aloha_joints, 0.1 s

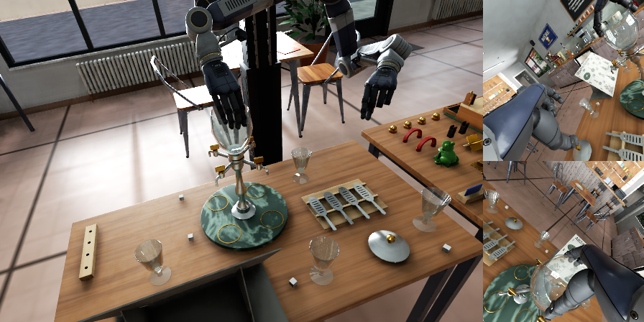R joints -39 102 97 123 -59 -81 -98, 427 -272 395, 0 0 -100, 99 14 0, 96, tips 15 -14 122, 21 106 124, 4 103 126, -12 100 121, -28 105 102. L joints 62 23 -64 104 66 -60 -44, 501 97 331, 32 -38 -86, -56 66 -50, 48, tips 15 -4 124, 15 -89 125, 6 -43 74, -10 -40 66, -21 -39 59. Torso joints 703. Base. Camera 1110 -420 765, -78 18 -61, 30 95 -10
[1.077, 0.396, -1.124, 1.811, 1.146, -1.045, -0.765, 0.50, 0.015, -0.004, 0.124, 0.015, -0.089, 0.125, 0.006, -0.043, 0.074, -0.010, -0.040, 0.066, -0.021, -0.039, 0.059, -0.675, 1.786, 1.695, 2.141, -1.031, -1.406, -1.710, 1.00, 0.015, -0.014, 0.122, 0.021, 0.106, 0.124, 0.004, 0.103, 0.126, -0.012, 0.100, 0.121, -0.028, 0.105, 0.102, 0.703, 0.000, 0.000, 0.000]

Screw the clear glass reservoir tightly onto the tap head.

[1.074, 0.399, -1.123, 1.811, 1.146, -1.044, -0.761, 0.49, 0.015, -0.004, 0.124, 0.015, -0.089, 0.125, 0.006, -0.043, 0.074, -0.010, -0.040, 0.066, -0.021, -0.039, 0.060, -0.760, 1.769, 1.683, 2.169, -1.012, -1.287, -1.528, 0.92, 0.015, -0.004, 0.126, 0.020, 0.101, 0.126, 0.005, 0.100, 0.126, -0.012, 0.099, 0.122, -0.028, 0.105, 0.102, 0.702, 0.000, 0.000, 0.000]
